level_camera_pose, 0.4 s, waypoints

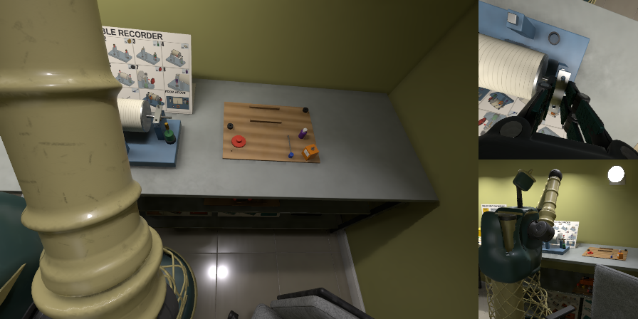R -454 558 513, 1 100 -1, -100 1 -2, 19. Base. Camera 752, 10 86 50, 99 -11 0
R387640378501600499400501498019 B500500500

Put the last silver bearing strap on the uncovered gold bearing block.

R386642378500600500400500498000
